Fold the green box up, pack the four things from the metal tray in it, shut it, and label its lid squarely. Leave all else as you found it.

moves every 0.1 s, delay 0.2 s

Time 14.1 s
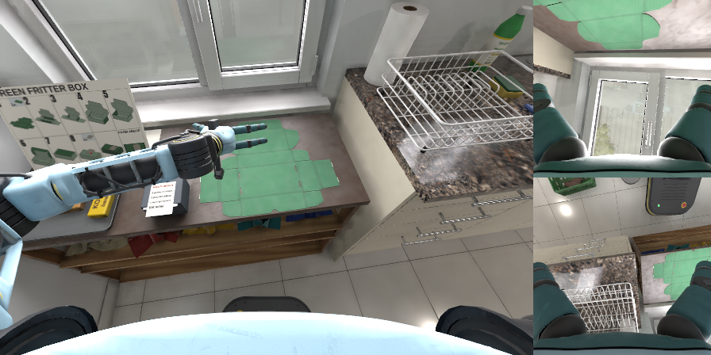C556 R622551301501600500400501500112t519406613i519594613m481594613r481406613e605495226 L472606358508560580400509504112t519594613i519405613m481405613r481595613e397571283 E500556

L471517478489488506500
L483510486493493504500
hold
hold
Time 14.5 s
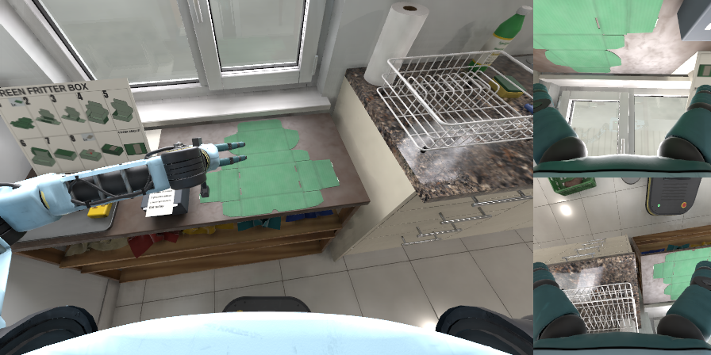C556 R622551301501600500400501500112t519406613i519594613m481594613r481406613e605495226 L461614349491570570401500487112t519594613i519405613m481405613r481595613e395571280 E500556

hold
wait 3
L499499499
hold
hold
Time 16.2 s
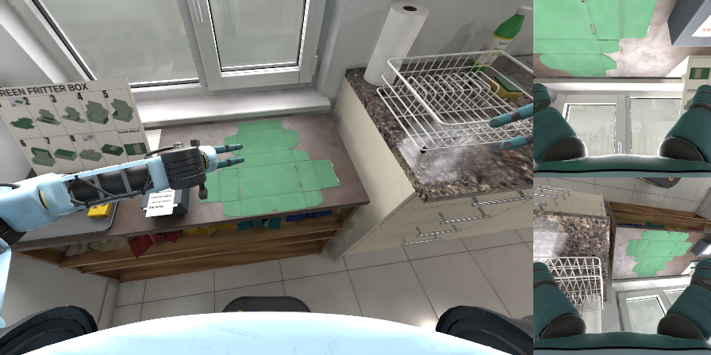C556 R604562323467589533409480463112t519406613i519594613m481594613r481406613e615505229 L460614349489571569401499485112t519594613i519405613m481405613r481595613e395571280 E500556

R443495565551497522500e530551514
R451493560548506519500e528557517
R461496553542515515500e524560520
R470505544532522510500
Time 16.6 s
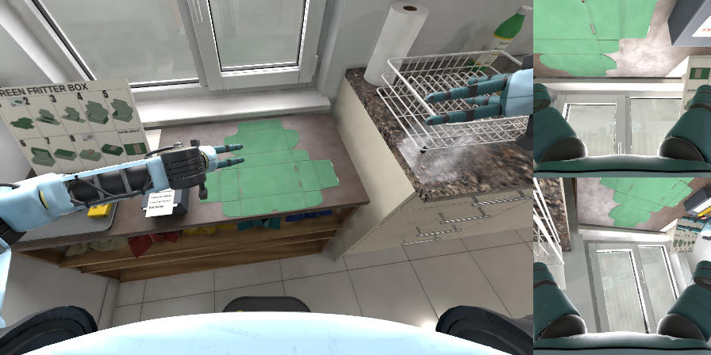C556 R586561344444553564419483444112t519406613i519594613m481594613r481406613e623516233 L460614349489571569401499485112t519594613i519405613m481405613r481595613e395571280 E500556

R477519533519527505500e513562527
R481529523506529501500e507559528
R482538512493528499500e502555530
R481546500483524497500e498550529
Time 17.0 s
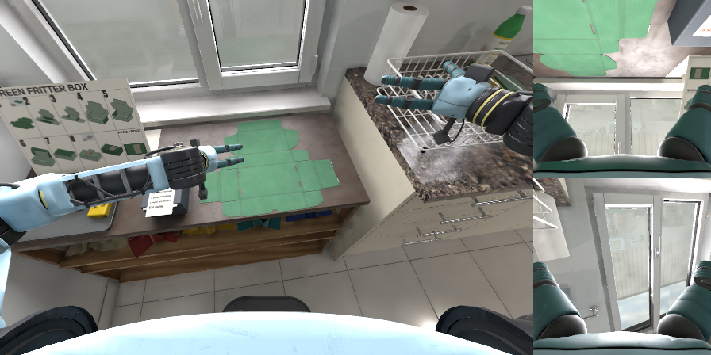C556 R576564361463519591407490464112t519406613i519594613m481594613r481406613e631541243 L460614349489571569401499485112t519594613i519405613m481405613r481595613e395571280 E500556

R477550488477518495500e494545528
R473551477473511493500e491540527
R470548470472505491500e490536525
R470541466473500490500e490530522
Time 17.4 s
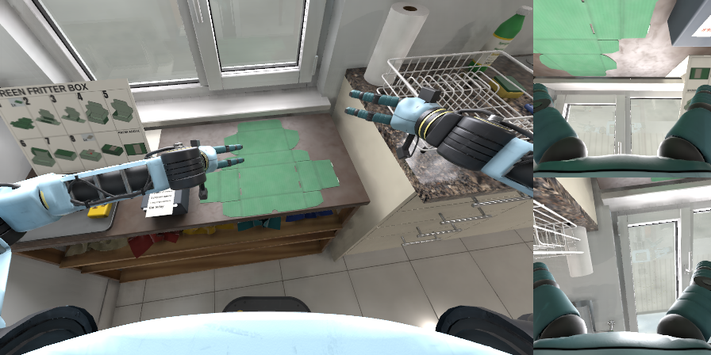C556 R570581359486541590401490490112t519406613i519594613m481594613r481406613e629556252 L460614349489571569401499485112t519594613i519405613m481405613r481595613e395571280 E500556

R473533467476496491500e489525519
R478524471481495492500
R484516478486495494500
R491508487
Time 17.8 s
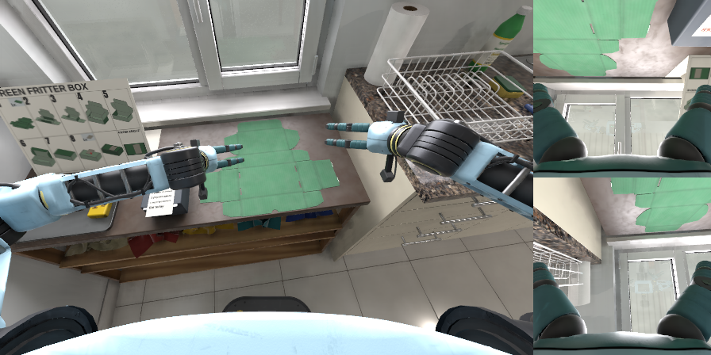C556 R561593350491564577401497490112t519406613i519594613m481594613r481406613e627563257 L460614349489571569401499485112t519594613i519405613m481405613r481595613e395571280 E500556

hold
R499501497
hold
hold
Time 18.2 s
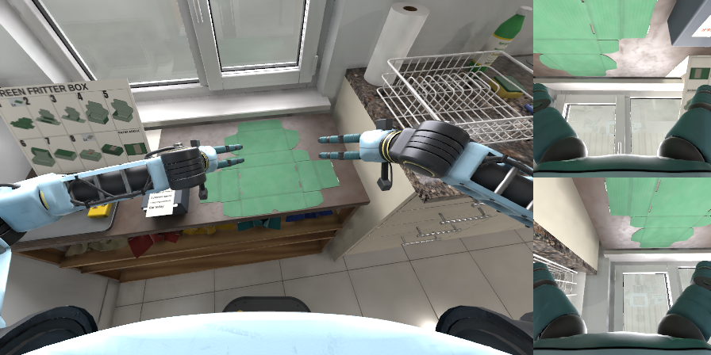C556 R558597345491571570401500487112t519406613i519594613m481594613r481406613e625567260 L460614349489571569401499485112t519594613i519405613m481405613r481595613e395571280 E500556

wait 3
R500499499
R500499498
hold
hold
R500499499
hold
hold
R499516513t500513509i500487509m500487509r500513509 L497510507t500487509i500513509m500513509r500486509
R498532526 L494521515
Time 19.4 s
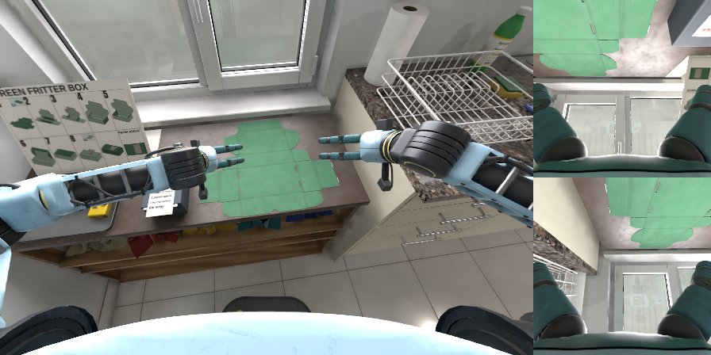C556 R559597345491571570401500487112t519406613i519594613m481594613r481406613e625566260 L460614349489571569401499485112t519594613i519405613m481405613r481595613e395571280 E500556

R497546537i500487508m500487508r500513508 L491529522t500488507i500513508m500513508r500487508
R496549541t500510506i500489507m500489507r500511507 L490532523t500489506i500512507m500512507r500488508
R496550541t500509505i500490506m500490506r500510506 L490532523t500490507i500511507m500511507r500488508
R496549540t500509505i500487508m500487508r500513508 L491531523501500500500t500488508i500513508m500513508r500488508
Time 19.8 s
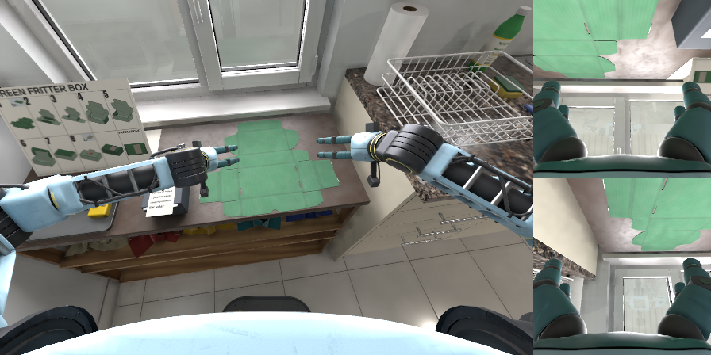C556 R558610356491571570401500487112t519419623i519580622m481580622r481420623e620575265 L458623355489572569401499485112t519580622i519419622m481419622r481580622e397573280 E500556

R496548540t500514506i500487506m500487506r500513506 L491531523t500489506i500512507m500512507r500487506
R496548541i500488505m500488505r500512505 L491532523t500486504i500512505m500512505r500487504
R496548541t500509503i500489502m500489502r500511502 L491532523t500487501i500511502m500511502r500488502
R496548541t500513501i500486501m500486501r500514501 L491533523t500487500i500512501m500512501r500486501
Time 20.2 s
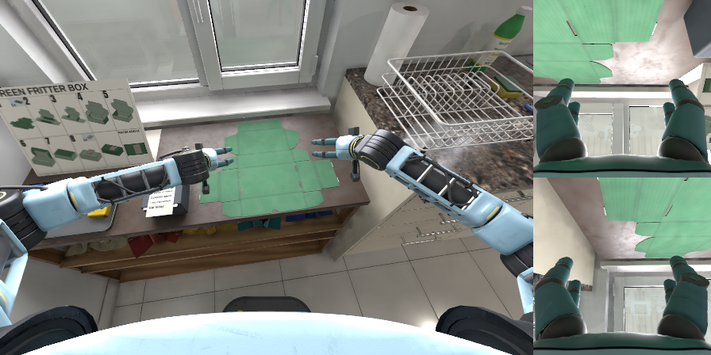C556 R556627371491571570401500487112t519434630i519566630m481566630r481434630e610584272 L454634364489571569401499485112t519565631i519433630m481433630r481566630e400577281 E500556

R496548540t500514500i500487500m500487500r500512500 L492532523500500500500t500489500i500512500m500512500r500488500
R496545538t500513500i500488500m500488500r500512500 L492529521t500488500i500512500m500512500r500489500
R497531526t500512500i500489500m500489500r500511500 L494520514t500488500i500511500m500511500r500489500
Rt500513500i500488500m500488500r500512500 Lt500488500i500512500m500512500r500488500
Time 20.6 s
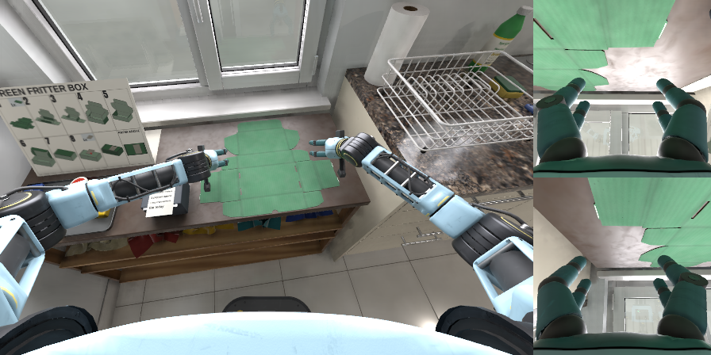C556 R555642383490571570401500487089t519447631i519553631m481553631r481447631e601589278 L452644371489571569401499485090t519551631i519445631m481445631r481553631e403580283 E500556

R500503502500501500500t500513500i500488500m500488500r500512500 Lt500488500i500512500m500512500r500489500
R500499499t500512500i500488500m500488500r500511500 L500500499t500488500i500512500m500512500r500489500
Rt500512500i500488500m500488500r500512500 Lt500488500i500512500m500512500r500488500e501498503
Rt500512500i500488500m500488500r500512500 Lt500488500i500512500m500512500r500488500
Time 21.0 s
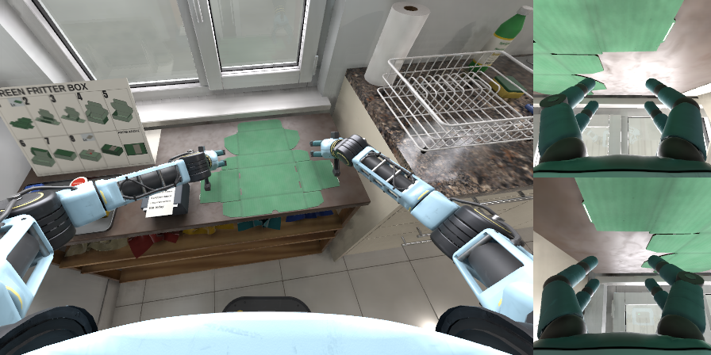C556 R555648388491571570401500487058t519464631i519539631m481539631r481461631e594591282 L451647374489571569401499485058t519535631i519460631m481460631r481539631e406581284 E500556

Rt500512500i500488500m500488500r500512500 Lt500488500i500512500m500512500r500488500
Rt500512500i500488500m500488500r500512500 Lt500489500i500512500m500512500r500488500
Rt500505500i500488500m500488500r500512500 Lt500495500i500513500m500513500r500488500
Rt500505500i500494500m500494500r500506500 Lt500496500i500506500m500506500r500494500
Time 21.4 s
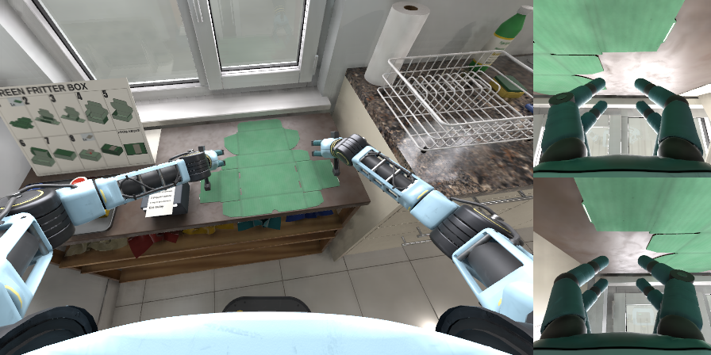C556 R555647388491571570401500487030t519479631i519525631m481525631r481474631e594591282 L451647374489571569401499485030t519520631i519474631m481474631r481525631e406581284 E500556

Ri500495500m500495500r500506500 L500499499i500506500m500506500r500495500
R499502499t500504499i500495498m500495498r500505498 L499502499t500496499i500504499m500504499r500496499
R496513498t500508498i500489496m500489496r500511496 L497512497t500494498i500509497m500509497r500490497
R494522496t500500501i500499500m500499500r500501500 L495521495t500501500i500502500m500501500r500499500
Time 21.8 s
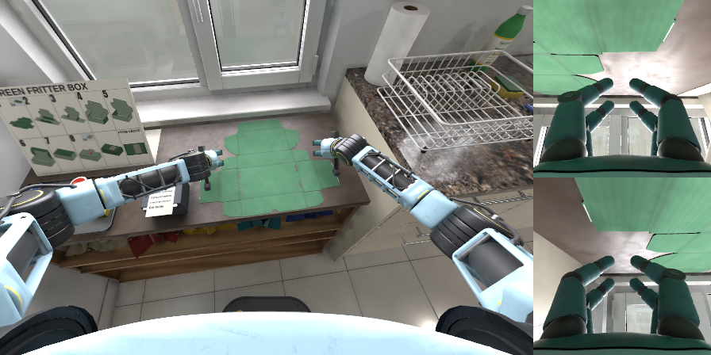C556 R555647389491571570401500487019t519483631i519518631m481518631r481482631e594591282 L451647374489571569401499485019t519517631i519481631m481481631r481518631e406581284 E500556

R495523496t500498501 L495522495t500502501
R498517496 L497517495
R501509491 L500509492
R503503484 L504504485i500499500
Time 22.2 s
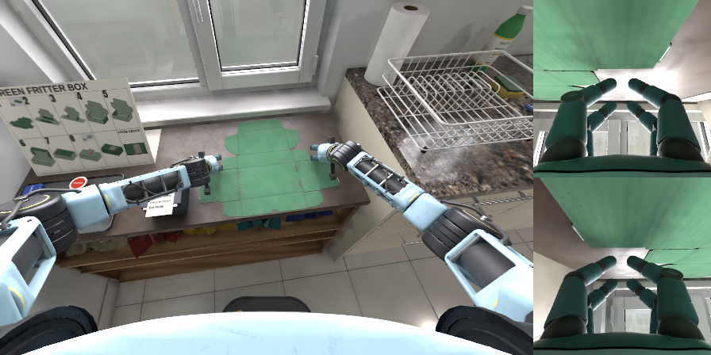C556 R553655388491571570401500487015t519484631i519515631m481515631r481485631e591593282 L449654373489571569401499485015t519516631i519484631m481484631r481516631e407583283 E500556

R507502474 L507501475
R510502467 L510501468
R513502463i500501500 L512501464
R513502461 L513501462
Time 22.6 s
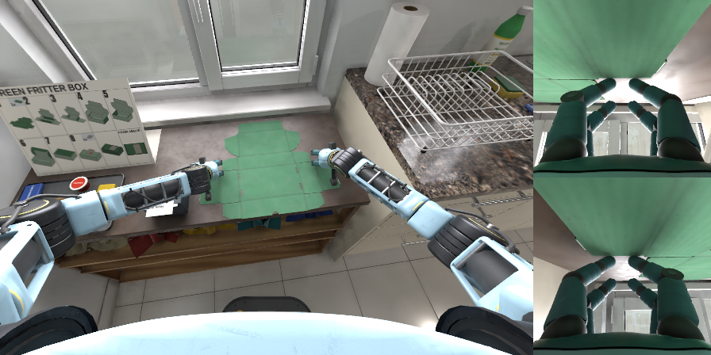C556 R555655381491571570401500487016t518484631i519516631m481516631r481484631e596594277 L451655366489571570401499485016t518516631i519484631m481483631r481516631e405584281 E500556

R513502461i500502500 L513501462500499500500i500498501e494503491
R512502461 L512501462
R513502462t501499500i500502501 L512501462
R512502464 L512501464
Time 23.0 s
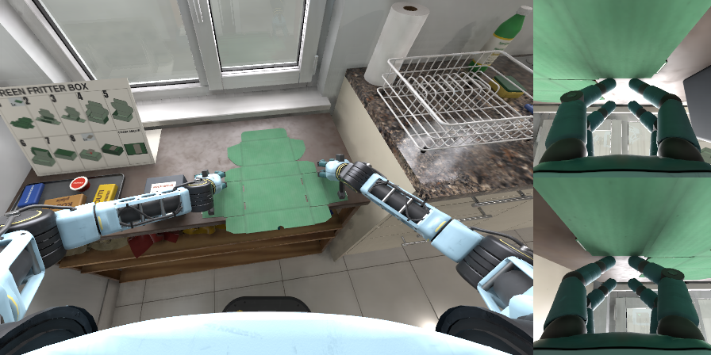C556 R559655368491571570401500487016t518484631i519516630m481516631r481484631e605594267 L455655354488571570401499484016t518516631i519484631m481483631r481516631e402586277 E500556

R508502475 L509501475
R504502487 Lt501501499
hold
Ri500502501 Li500497500
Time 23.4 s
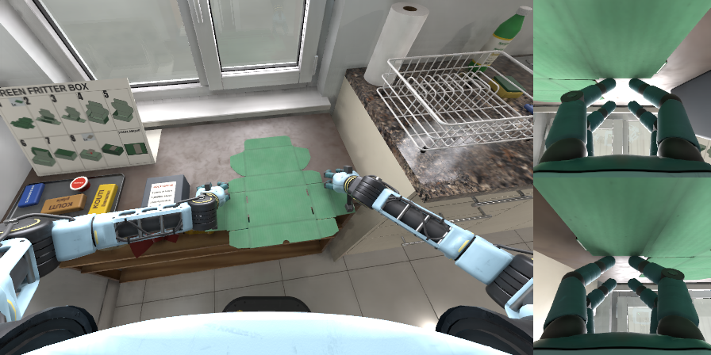C556 R562655360491571570401500487016t519484631i519516631m481516631r481484631e610592261 L459655345488571570401499484016t518517631i519484631m481483631r481516631e401587275 E500556

hold
Rt500497500i500503501m500502500r500498500 Li500496501r500501500
R498493497498500500500i500504501 L506492489501500500500t500501501i500496501
R494480496496500499500t500497501 L516477474503500500500t500502501i500495501m500498500r500502500
R485474494491500498500t500492501i500511501m500507500r500493500 L527472456506501501500
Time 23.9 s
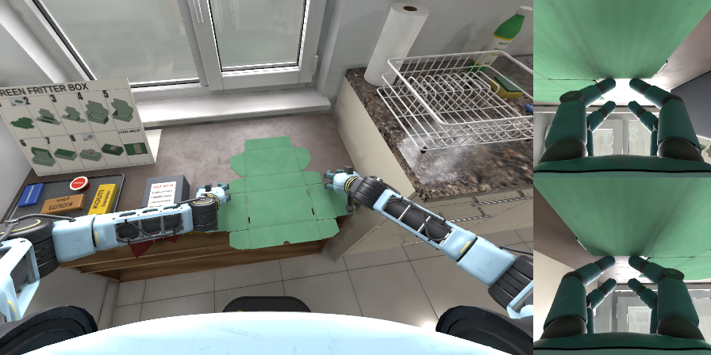C556 R562655359491571570401500487017t519483631i519516631m481517631r481483631e611592261 L459655345488571570401499484017t519517630i519484631m481483631r481517631e402587274 E500556

R476480491484500498500t500497500i500503500m500503500r500497500 L536479440508501502500i500499500e512517493
R468490488479500497500t500491500i500510500m500511500r500489500 L541490431509500502500t500501500m500498500r500502500e523527492
R464497487476500497500t500496500i500503499m500505500r500495500 L543496427510500501500e531533490
R462500487475499497500t500489500i500511499m500512500r500488500 L545499427511500501500t500502500i500500499m500498500r500502500e540537487
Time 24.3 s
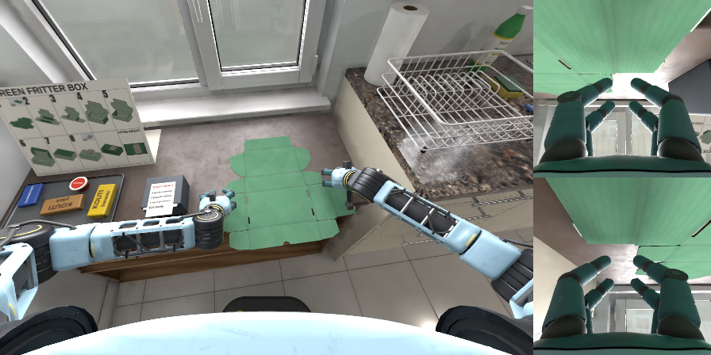C556 R558649357492577563401500488030t519477632i519523632m481521631r481479631e611590264 L466648332488567573401499485023t519519631i519480631m481482631r481518631e402589272 E500556

R462500487475499497500t500495500i500505500m500506500r500494500 L548501428512500501500e549539484
R462500486475499497500t500490500i500511500m500511500r500489500 L555507435513500501500i500499500e559542472
R462500486475500497500t500495500i500505500m500506500r500494500 L563514445515499502500e567543456
R462500486475500497500t500489500i500512500m500512500r500488500 L569520458516500502500e573537443
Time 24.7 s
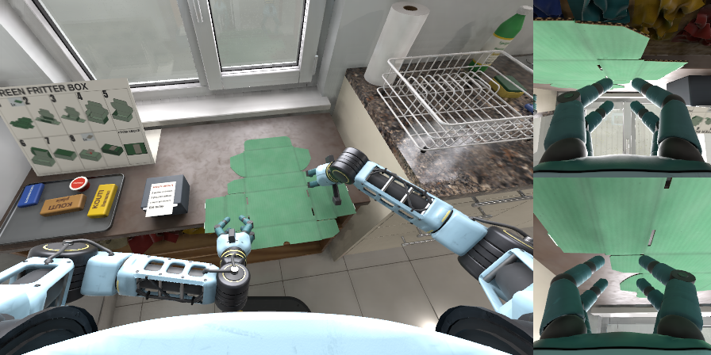C556 R545650352496593536401501487047t519468631i519531631m481531631r481469631e599592277 L484647305487556582401499485024t519521631i519480631m481480631r481520631e419605266 E500556

R462501486475500496500t500494500i500506500m500506500r500494500 L572524468516500502500e579525448
R465506488477500497500t500489500i500512500m500512500r500488500 L565525483513501502500
R469514490480500497500t500491500i500510500m500510500r500490500 L551524500508501501500
R478516493486500498500 L533519509
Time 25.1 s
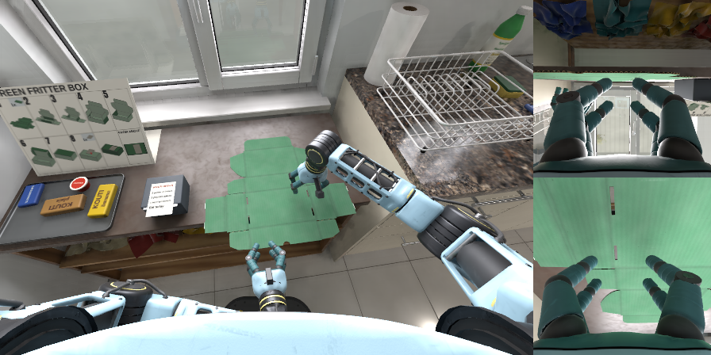C556 R534651347499599510401501487066t519459632i519540632m481540631r481460631e587593285 L504653293485541590401499484025t519521631i519479631m481479631r481521631e439614253 E500556

R488510495 L516511509
hold
hold
hold
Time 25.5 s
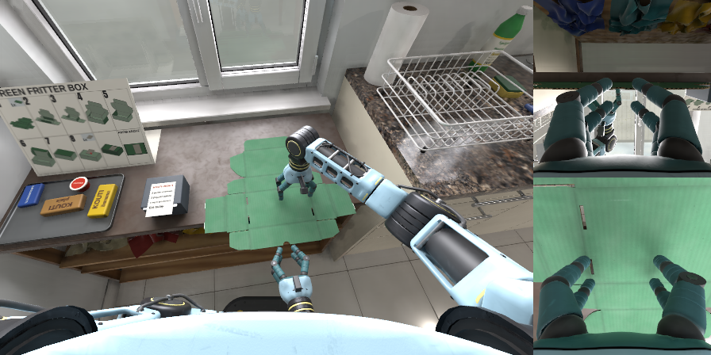C556 R525655344502600491401501487083t519450632i519550632m481550631r481450632e574592290 L519660294485534593401499484025t519521631i519479631m481479631r481521631e456614248 E500556

hold
R499500500
hold
R499502499 L499500505
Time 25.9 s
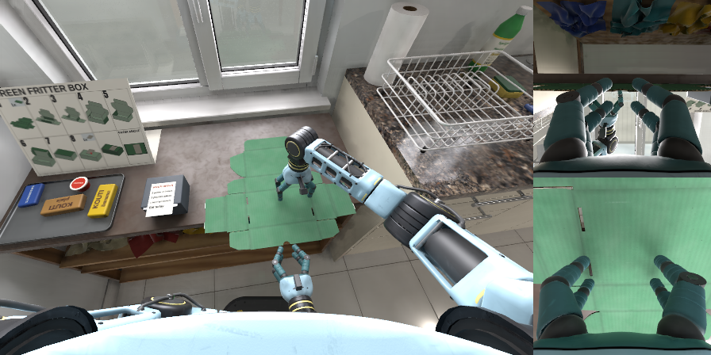C556 R525655344502600491401501487084t519450632i519550632m481550631r481450632e574592290 L519660294485535593401499485025t519521631i519479631m481479631r481521631e456614249 E500556

R499506499 L498501515
R499509498 L497502524
R500511498 L496502528
R500509499 L496495523
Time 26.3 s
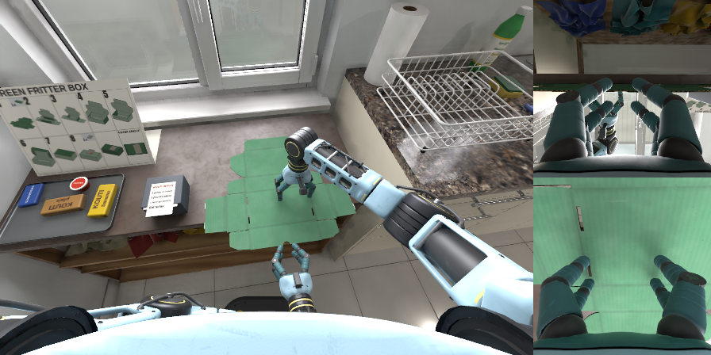C556 R525657344502600491401501487084t519450632i519550632m481550631r481450632e574592290 L518660297485535593401499485025t519521631i519479631m481479631r481521631e455614251 E500556

R500507499 L497485514
Rm500501500 L498477508
L498473507
L499472509i500501500
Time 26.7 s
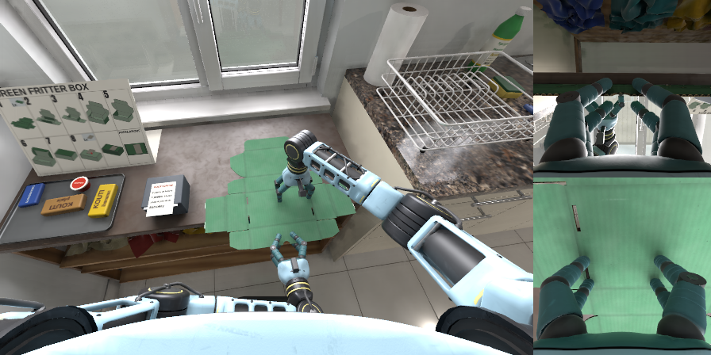C556 R525658345502600492401501487084t519450632i519550632m481550631r481449631e574593291 L517658305486535593401499485025t519521631i519479631m481479631r481521631e453614255 E500556

Rm500502500 L499472512t499500500
Rt500499500 L499475516e495497513
Ri500501500 L498479519e496496515
Rm500501500 L497484523
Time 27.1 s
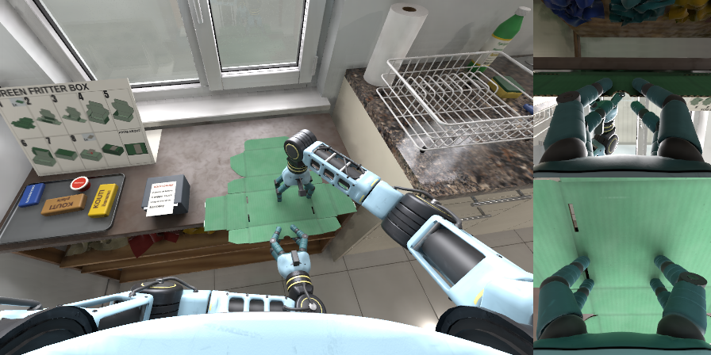C556 R525658345502600492401501487084t519450631i519550631m481550631r481449631e573593291 L517649307486536592401499485025t519521631i519480631m481479631r481521631e450613257 E500556

R501508498500499500500i500501500 L496488525t499499500
Rt500499500 L496492527i500499500
Rm500499500 L496496526
L496499525t500499500
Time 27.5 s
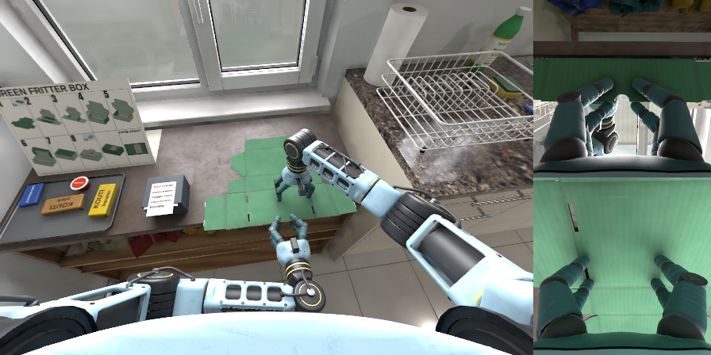C556 R525658345502600491401501487084t519450631i519550631m481551631r481449631e573592291 L516644314486535592401499485024t518521631i519480631m481479631r481521631e449612262 E500556

L496503523
L497505518
hold
Rt500501500 L500500496t500501500i500498501
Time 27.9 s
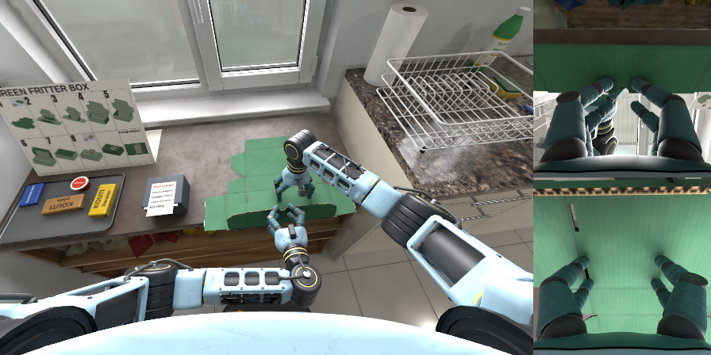C556 R525658345502600492401501487086t519449631i519551631m481551631r481449631e573593291 L515643321485535592401499485023t518520631i519480631m481479631r481521631e448612264 E500556

L503495478
Rm500499501 L506494460
L508497448
L507500454
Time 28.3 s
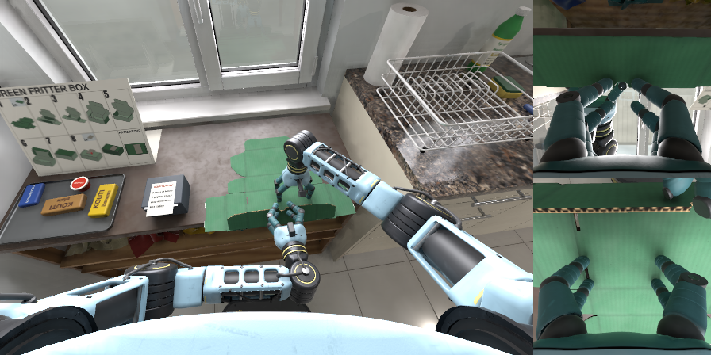C556 R525658345502600493401501487085t519450631i519551631m481551631r481449631e574593290 L515643319486535593401500485024t518520631i519480631m481479631r481521631e448612262 E500556

L504501471
Li500501500e504501498
hold
hold
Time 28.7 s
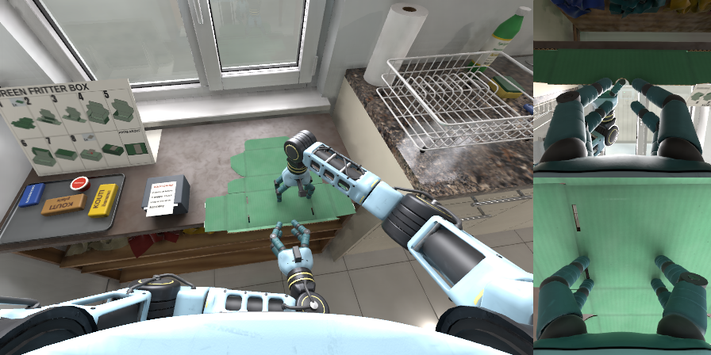C556 R525658345502600493401501487085t519450631i519551631m481551631r481449631e574593291 L517643306486535593401500485025t518520631i519479631m481479631r481521631e450614257 E500556

hold
hold
Rm500498501
hold
L500501501
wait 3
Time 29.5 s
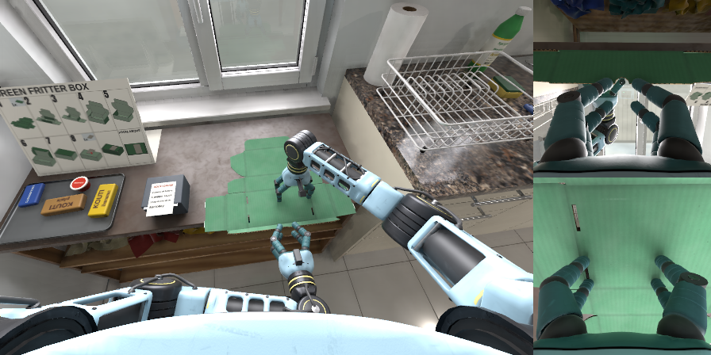C556 R525658345502600493401501487085t519450631i519551631m481551631r481449631e574593290 L517643305485535593401499485024t518520631i519480631m481479631r481521631e450613258 E500556

R501504499 L481489498493500498500t500505500i500495500m500496500r500504500
R501502499r500501501 L461479497486501495500t500506500i500494500m500494500r500506500e453502492
R500500499 L444479505483502490500t500507500i500492500m500493500r500508500e432498490
R500498499m500497501 L437485515484502486500i500495500r500505500e423489492
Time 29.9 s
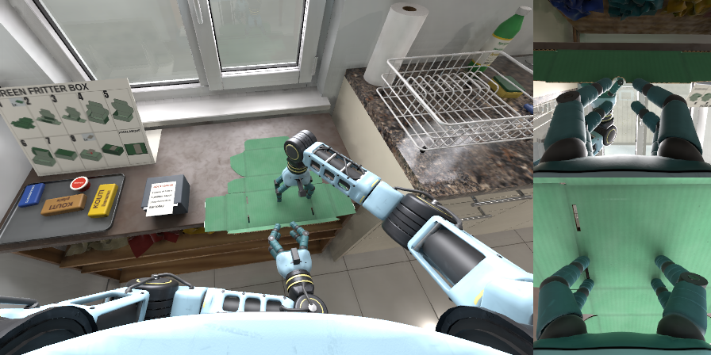C556 R525658345502600492401501487085t519450631i519551631m481552631r481450631e573593290 L512640305487542590401501485031t518524631i519477631m481477631r481523631e443614257 E500556

R500497499 L436492524487502482500t500506500i500494500m500493500r500507500e419478497
R500495499 L437495528488502481500t500505500i500495500e418467499
R500494498m500499500 L439498530489502480500t500507500i500493500m500493500r500507500e420457499
R501494495502500500500m500502499r500498499 L441498532489503479500
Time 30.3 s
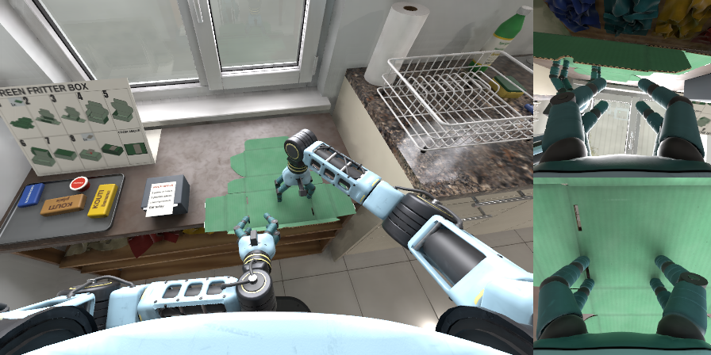C556 R525657344502600491401501486085t519450631i519551631m481549632r481450632e574592290 L491638311500559581402517487044t518531631i519470631m481470631r481530631e416608254 E500556

R504495482512500501500t500504500i500493501m500496500r500505500 L450498541489505475500t500509500i500490500m500490500r500510500
R506495467524500503500t500503500i500496500m500498499r500503499 L460496551490508470500t500505500i500494500m500494500r500505500
R509495454532500504500t500505500i500492500m500493500r500507500 L468495558490510466500t500511500i500488500m500488500r500512500
R508495450533500505500t500511500i500484500m500484500r500515500 L472493559491510466500t500505500i500494500m500495500r500505500
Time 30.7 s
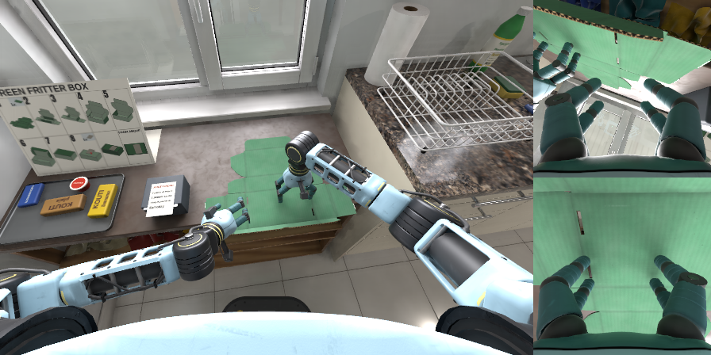C556 R526655340502600504401502487079t519452631i519547632m481547632r481452631e583595284 L474638324522566571410542488061t518539631i519462632m481462631r481538632e393589254 E500556

R505497461525500505500t500502500i500498500m500498500r500503500 L476493550494508472500t500512500i500487500m500487500r500513500
R502500476515500504500t500498500i500504500m500504500r500497500 L481495539496505479500
R500503488508500502500 L487499529497504484500
R500504492505500501500 L491501524497504486500r500504499
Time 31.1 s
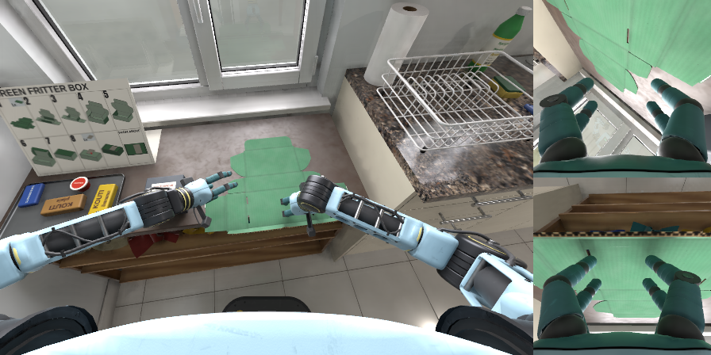C556 R528654328497594535401501488068t519457631i519541632m481541632r481459631e598598270 L466636342551560562429570491083t518550631i519451632m481451632r481549632e385577258 E500556

R501505493504500501500 L493501522497504487500t500502500i500498499m500498499r500503499
R501505494 L493509524498503490500
R501506496 L495519527499501492500
R501507498 L497525523499501496500i500499500m500499500
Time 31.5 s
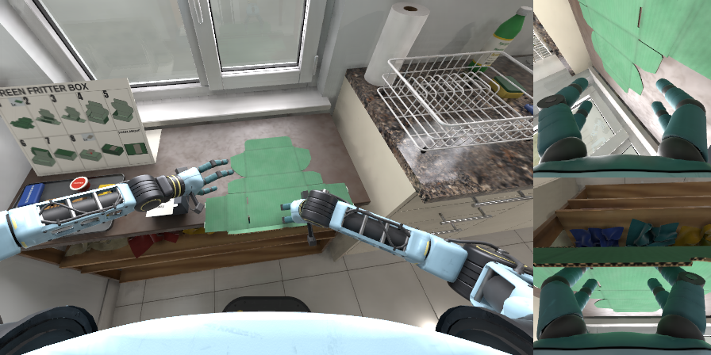C556 R528655325496592539401501488076t519454631i519546632m481546632r481454631e600598268 L465637348562553558440579492090t518553631i519447631m481447631r481553631e386571264 E500556

R501507499 L500525513
R501506499 L501518504
hold
R500501499
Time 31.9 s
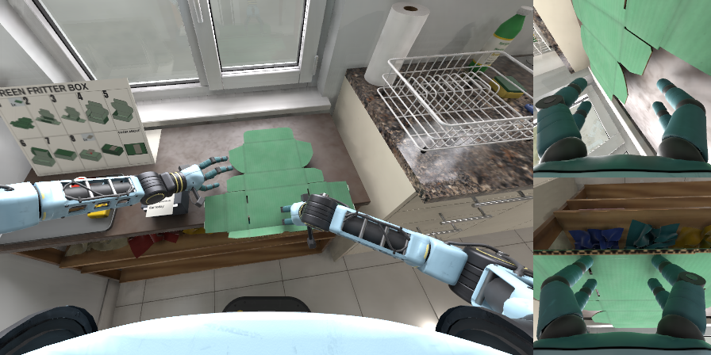C556 R528658325495592540401500488076t519454631i519547631m481546632r481454631e600599266 L463646355566550556444583492091t518554631i519446631m481446631r481554631e392567278 E500556

Ri500499500 L501500499
Ri500499499
hold
Rt500499499
hold
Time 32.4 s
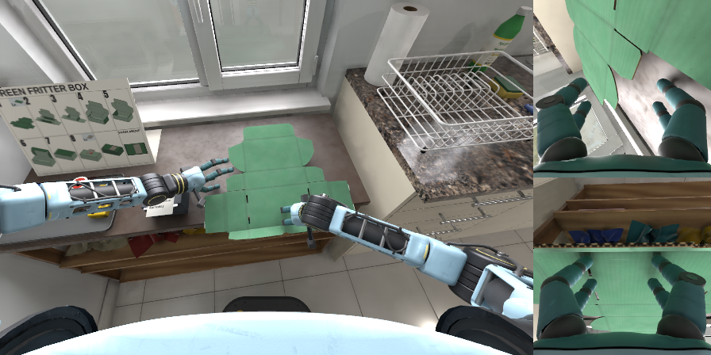C556 R528658325495592540401500488076t519454631i519546631m481546632r481454631e599599267 L463646356566550556444582492092t518554631i519446631m481446631r481554631e393567279 E500556

L501499499
Ri500501501 L501499498
Rt500501501
hold
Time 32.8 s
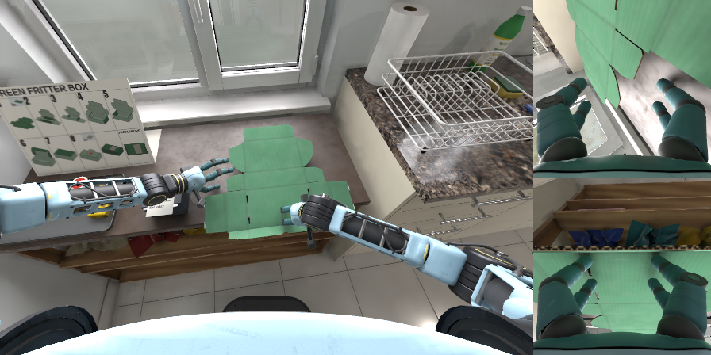C556 R528658325495592540401500487076t519453630i519546630m481546632r481454631e599599267 L464646356566550556444582492092t518554631i519446631m481446631r481554631e393567279 E500556

hold
hold
Ri500501500 L508499500
L515499501
